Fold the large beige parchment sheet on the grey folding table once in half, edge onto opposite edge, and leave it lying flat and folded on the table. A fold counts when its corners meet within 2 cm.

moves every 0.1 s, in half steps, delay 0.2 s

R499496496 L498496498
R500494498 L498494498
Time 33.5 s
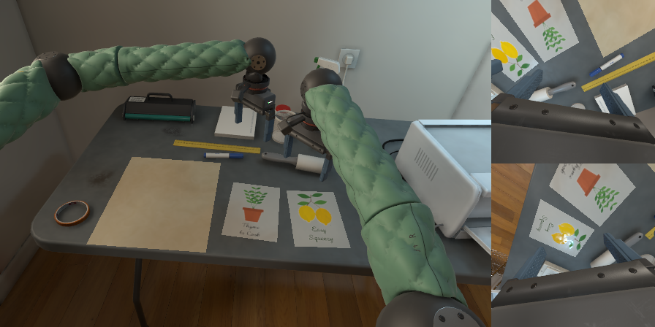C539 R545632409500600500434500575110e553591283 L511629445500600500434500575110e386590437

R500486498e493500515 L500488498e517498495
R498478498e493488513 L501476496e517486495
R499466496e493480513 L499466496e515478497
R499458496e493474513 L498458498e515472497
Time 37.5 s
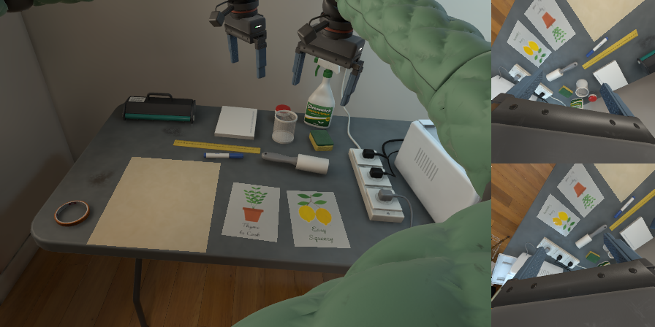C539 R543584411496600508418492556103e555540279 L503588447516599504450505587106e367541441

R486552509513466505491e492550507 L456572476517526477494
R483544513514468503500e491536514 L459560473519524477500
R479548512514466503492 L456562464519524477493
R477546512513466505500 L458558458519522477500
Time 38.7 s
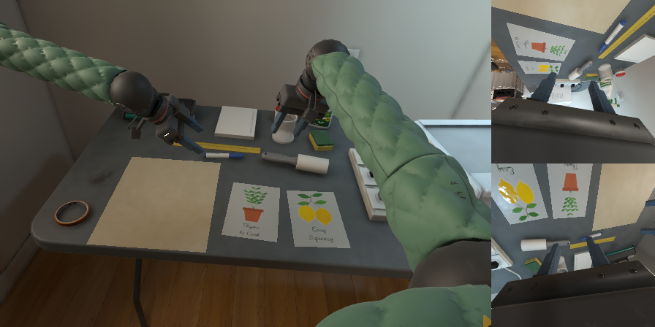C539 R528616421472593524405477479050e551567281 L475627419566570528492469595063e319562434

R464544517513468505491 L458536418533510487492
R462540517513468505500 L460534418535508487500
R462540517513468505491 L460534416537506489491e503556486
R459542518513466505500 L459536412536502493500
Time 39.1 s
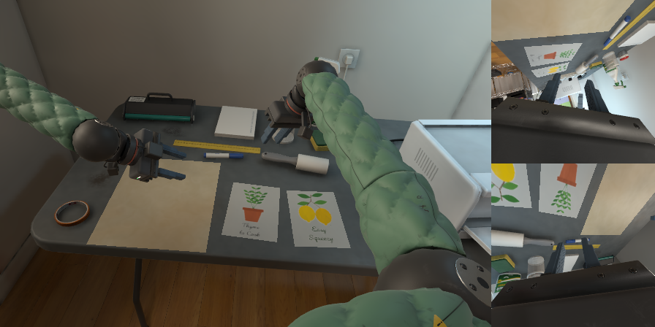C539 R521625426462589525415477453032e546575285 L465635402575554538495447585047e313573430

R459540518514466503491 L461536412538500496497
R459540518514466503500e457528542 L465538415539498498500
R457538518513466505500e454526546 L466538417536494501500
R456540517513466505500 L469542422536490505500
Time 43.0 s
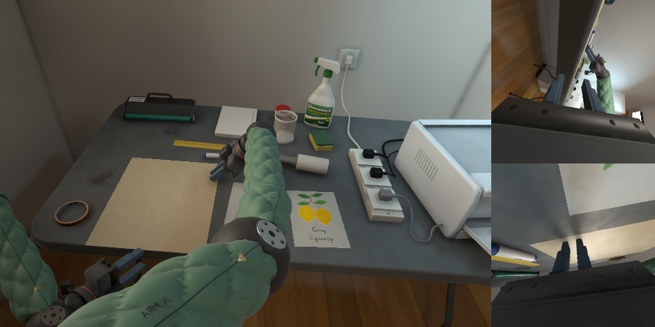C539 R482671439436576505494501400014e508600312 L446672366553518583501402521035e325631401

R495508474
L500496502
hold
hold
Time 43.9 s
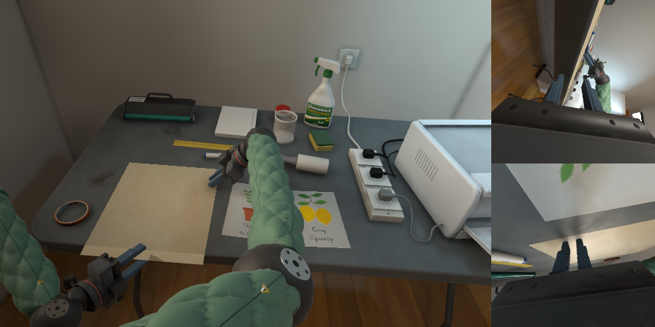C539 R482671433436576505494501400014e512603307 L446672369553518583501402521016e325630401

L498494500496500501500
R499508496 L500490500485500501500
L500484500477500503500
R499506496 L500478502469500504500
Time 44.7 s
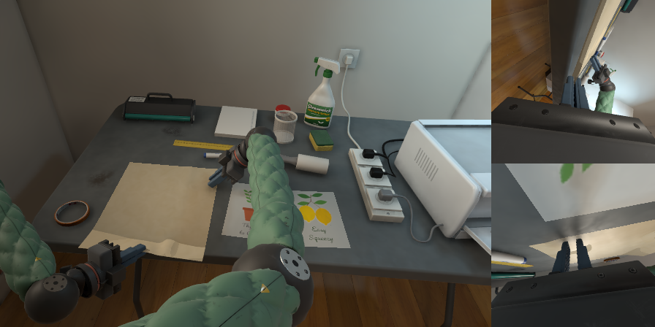C539 R482671433435576504494501400014e512603307 L446667370552543574503413549001e320623406

L500468508463500502500
L502466511463500502500
L501466515465500503500
L501466516463500502500
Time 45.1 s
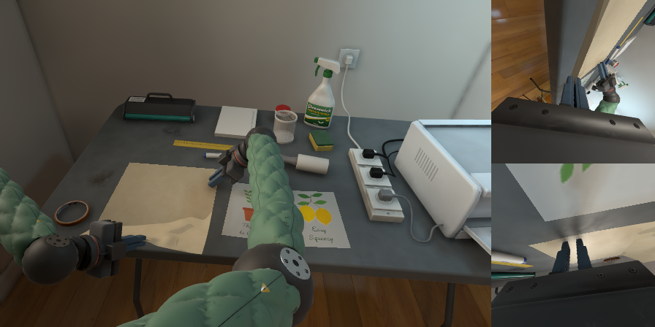C539 R482671433436576504494501400014e512603307 L446661372551561561504428569001e316614411

L502466521463500502500
L501464523463500502500
L501466525463500502500
L503466527463500502500
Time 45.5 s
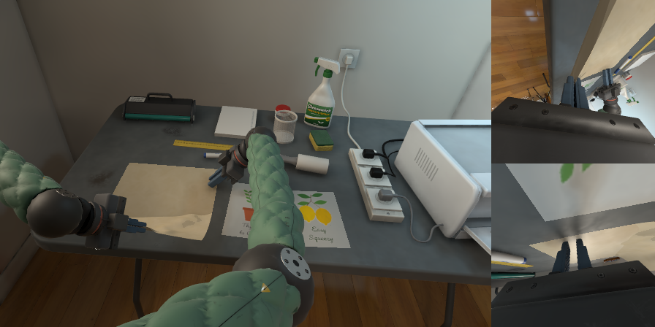C539 R482671433436576504494501400014e512603307 L447654377550576542505449586001e311602417

L502468529463500502500
L501466533463500502500
L503466535463500502500
L502466539463500502500
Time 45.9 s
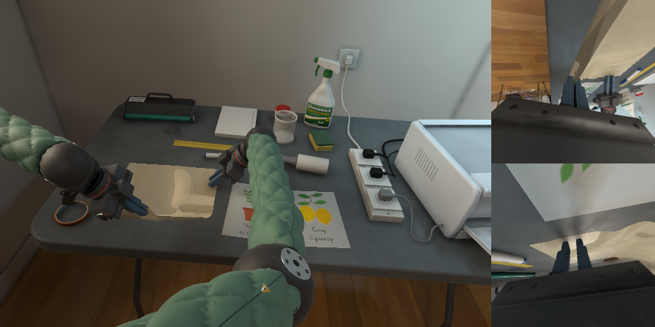C539 R482671433436576504494501400014e512603307 L447647383548586519506476597001e304588421

L503466544463500502500
L502468549463500502500
L503472554463500502500
L504474558463500502500
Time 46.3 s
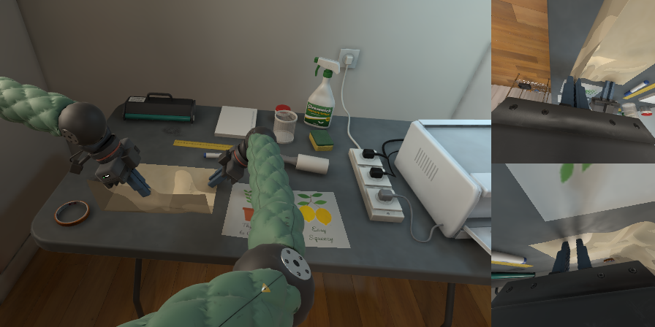C539 R482671433436576504494501400014e512603306 L448640393546588494506503600001e300577424

L504482558465500503500
L504488560463500500500
L504494560463500500500
L504500560463500502500e525516507
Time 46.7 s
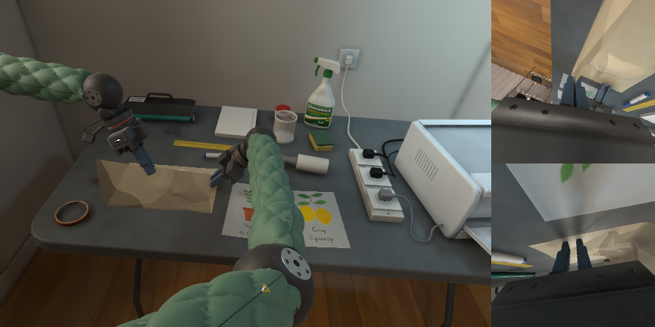C539 R482671433436576504494501400014e512603306 L449636407545584470505531595001e299573424

L504508560465500503500
L504512560465500503500
L502520558463500502500
L502526560465500503500
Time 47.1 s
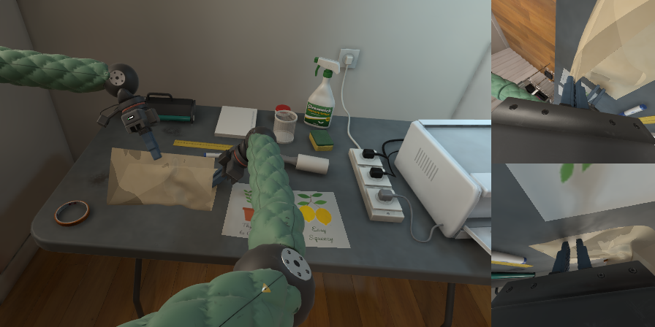C539 R482671433436576504494501400014e513603306 L449637421544573448505556583001e304577425

L504534560465500503500
L504540560463500502500
L503546554465498503500
L503552552465498503500
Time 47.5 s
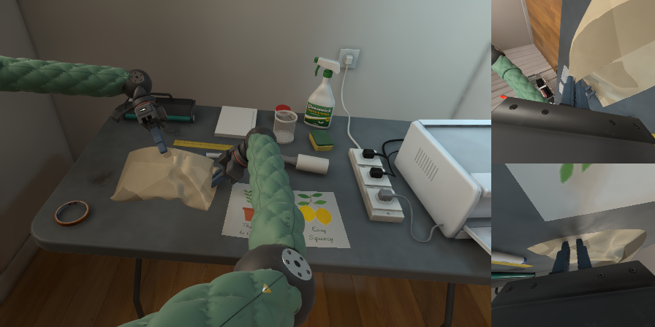C539 R482671433436576504494501400014e513603306 L450644435543556429504577564001e314588425

L502546539469500502500
L503538527475500501500
L501522515485500501500
L499508504
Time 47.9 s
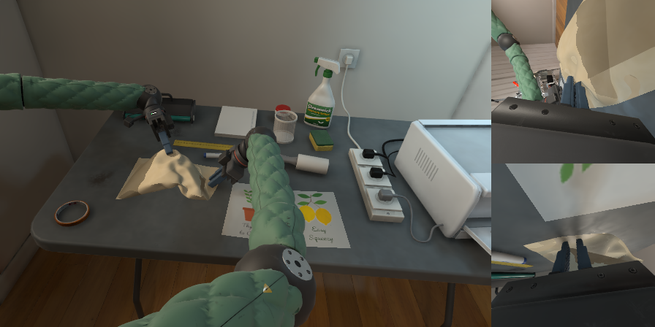C539 R482671433436576504494501400014e513603306 L451655445542537417502591542001e326599424

hold
hold
hold
hold
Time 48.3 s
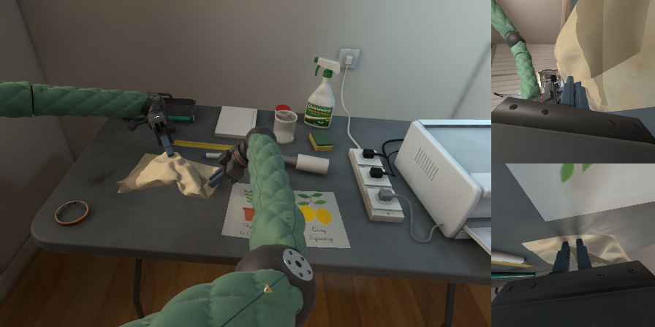C539 R482671433436576504494501400014e513603306 L451657447542533416502593538001e328600424

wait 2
L501496496
L500486492506500501500
L499476484514500501500e491482506
L499464475521500498500e476472507
L499458465523500499500e470470506
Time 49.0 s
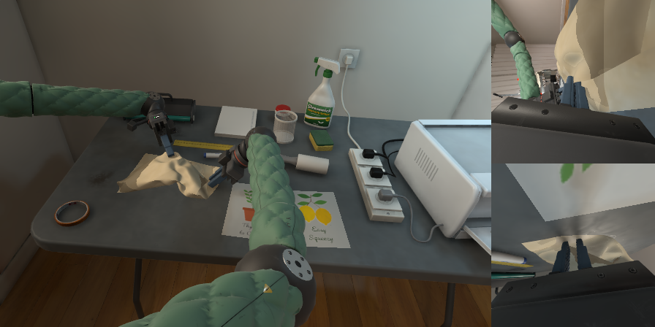C539 R482671433436576504494501400014e513603306 L451656446542536417502591540001e325597424

L497452454529500498500
L495448444535500497500
L495450438537500498500
L497454436537500498500
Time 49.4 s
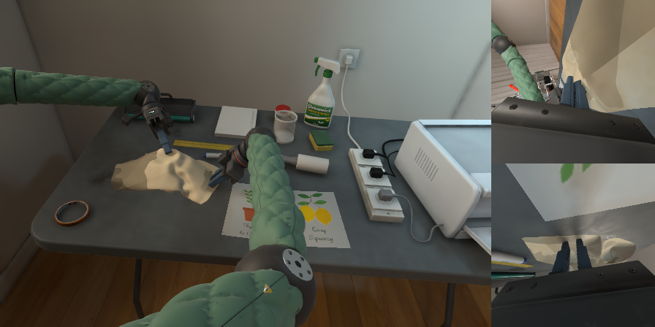C539 R482671433436576504494501400014e513603306 L451647438543552426503581558001e313587425

L497462436535500497500
L497470436535500497500
L495476434537500498500
L495482434537500498500
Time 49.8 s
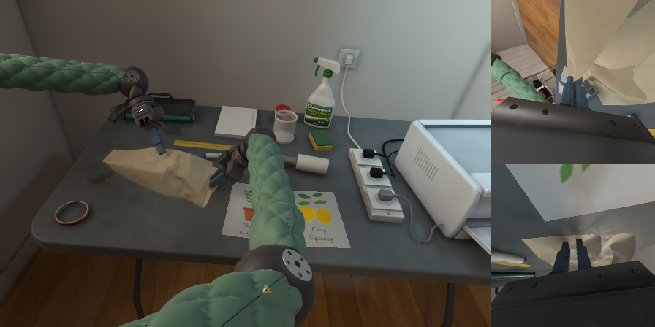C539 R482671433436576504494501400014e513603306 L450638422544571445504559580001e303578425

L495488436535502497500
L495496434535502499500
L495504434537500500500
L497510434537500498500
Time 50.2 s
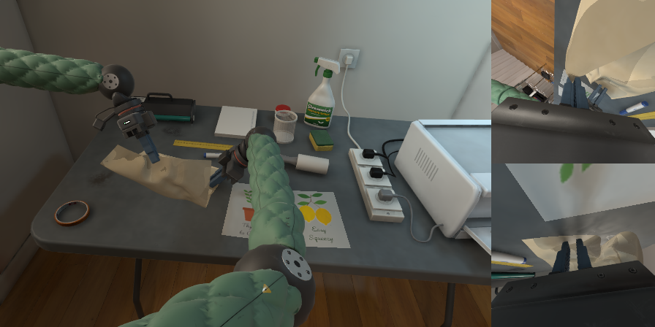C539 R482671433436576504494501400014e513603306 L448636408545583467506535594001e299573424

L497516434537500498500
L497522438537500498500
L496524442537500498500
L496526450535500499500
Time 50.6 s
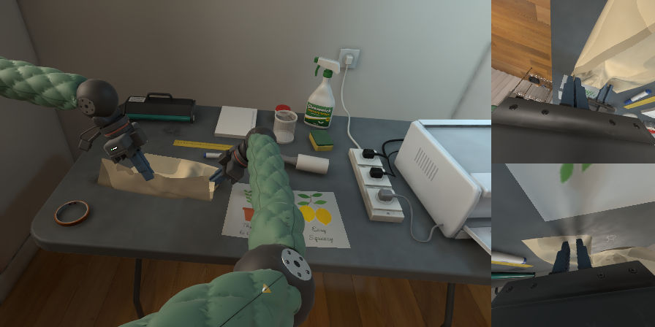C539 R482671433436576504494501400014e513603306 L448640394547588491506507600001e300576424

L498524459531500498500e525538497
L498520469527500499500
L498512479518500500500
L499508485513500499500
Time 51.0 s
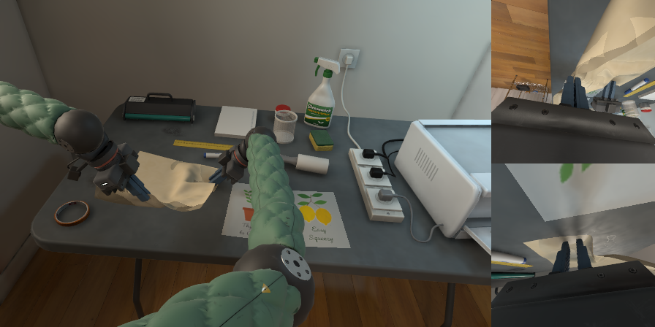C539 R482671433436576504494501400014e512603306 L447645386548587511506484599001e304584423

hold
hold
L500498498502500500500
hold
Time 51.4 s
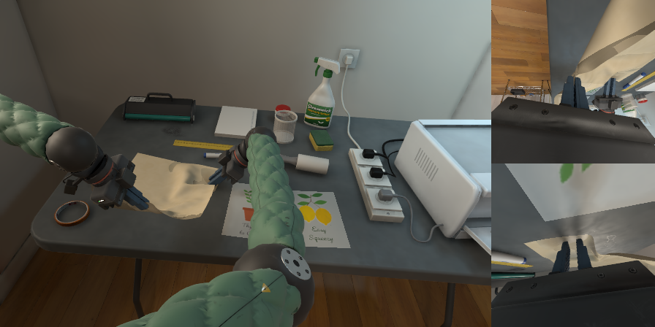C539 R482671433436576504494501400014e512603306 L447646384548586516506479598001e305586422

hold
hold
hold
hold
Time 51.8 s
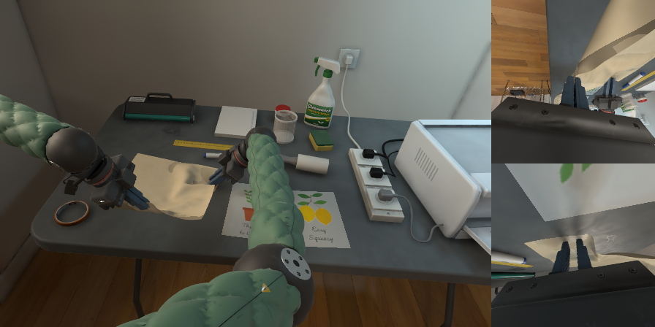C539 R482671433436576504494501400014e512603306 L447646384548586516506478597001e305587422

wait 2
L498504489508500500500
L498512481516500499500
L499520475525500499500
L500524471533500499500
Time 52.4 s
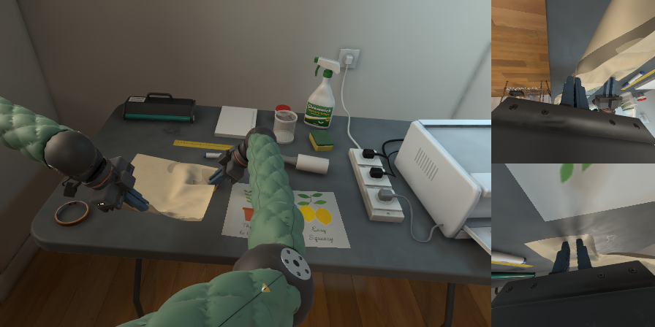C539 R482671433436576504494501400014e512603306 L447648382548585521506473596001e306589422

R499502496 L498528469537500498500
R499500496 L498528471537500498500
R499494496 L497528473535500497500
R498488498 L499528475535500497500
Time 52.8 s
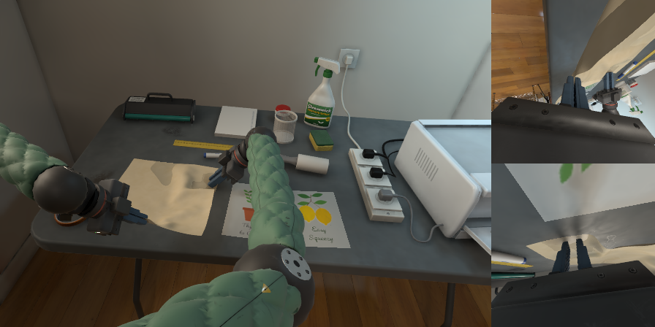C539 R482671433436576504494501400014e513603306 L446654377550576542505449586001e312603417

R500478502500500500500e490484520 L499530477537500498500
R501470504500500502500e489480522 L498528479537500498500
R501470506501500504500 L497526483537500498500e526540481
R500476510501500506500 L499526485537500498500
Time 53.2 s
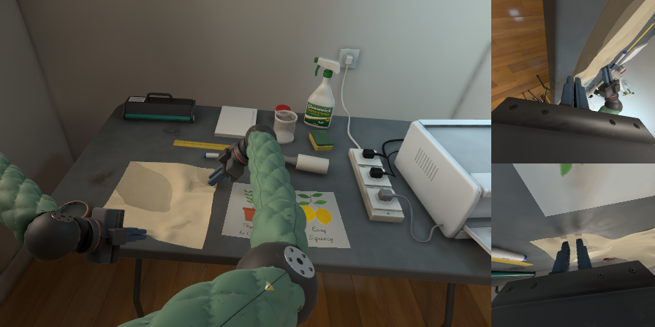C539 R482668434435576504494500400014e514601307 L446661372551561560504428569001e317615412

R503480515501500506500 L500524490535500499500
R502484519500500508500 L498522489535500499500
R504488519500502508500 L498522491537500498500
R503492517501502506500 L500520492537500498500
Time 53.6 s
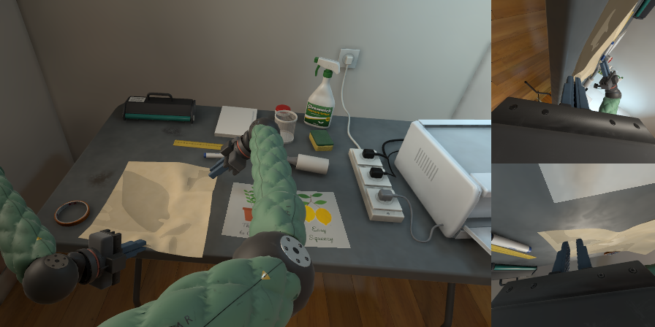C539 R483664438431573504494500400014e510599311 L446667370552542574503412548001e322623407

R502494509501500504500 L499516494529500498500
R501496504501500504500 L499512494523500499500
L499508496518500500500
R498496498 L501504496513500499500
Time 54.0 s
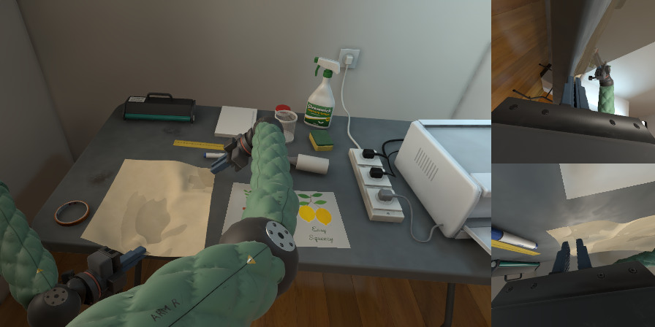C539 R483663441428570505493500400014e506597315 L446671369553523582502404526001e325628403

L501502496506500499500
hold
hold
hold
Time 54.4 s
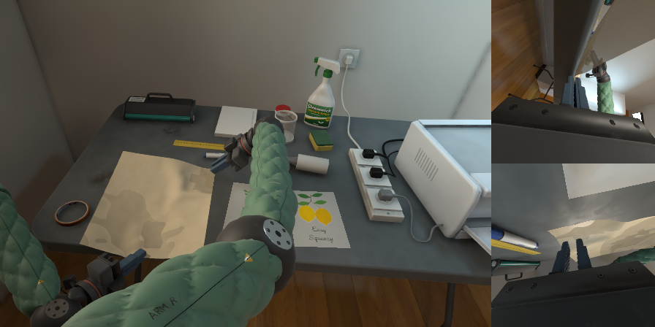C539 R483663441428569505493501400014e506597315 L446672369553518583501402520001e326630402

hold
R501494496
R499492494
hold
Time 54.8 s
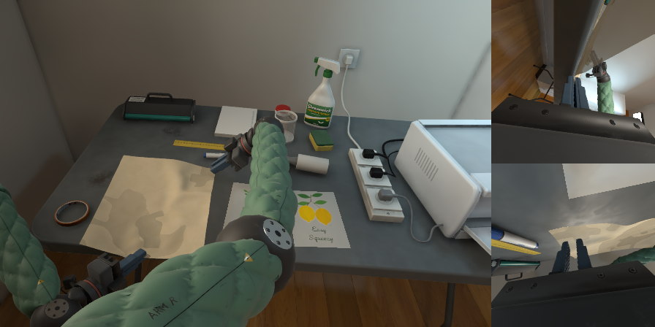C539 R483663441428569505493501400014e506597315 L446672369553518583501402521001e326630402

hold
hold
hold
hold
L500498498500500500533
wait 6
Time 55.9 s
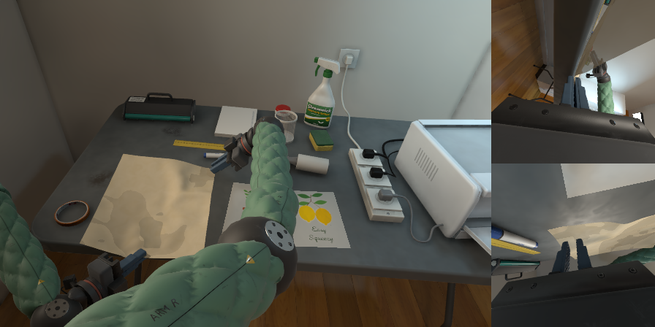C539 R483663441428569505493501400014e507598314 L446672369553518583501402521001e326630402

hold
hold
hold
hold
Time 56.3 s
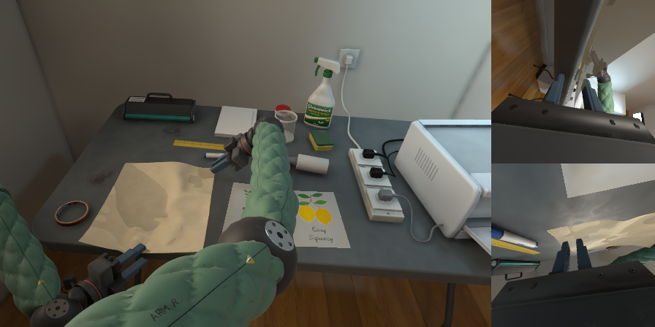C539 R483663441428569505493501400014e507598314 L446672369553518583501402521034e326630402

hold
hold
hold
hold
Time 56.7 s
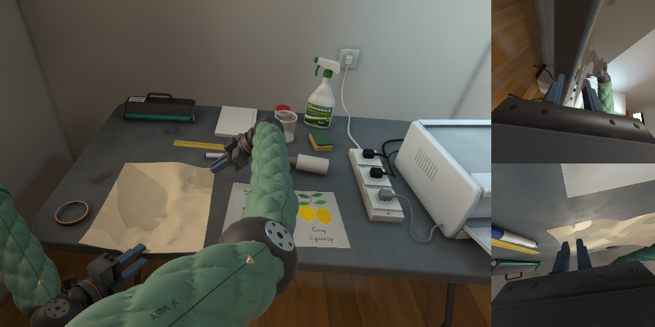C539 R483663441428569505493501400014e507598314 L446672369553518583501402521034e326630402

R493498494500500500526 L498496498498500500500
R485500495500498500540 L498494500494500501500
R483508494500496500540 L498492500492498500500e502490509
R485514495500496500525 L498490500490498500500
R491520494 L500490498487498501500
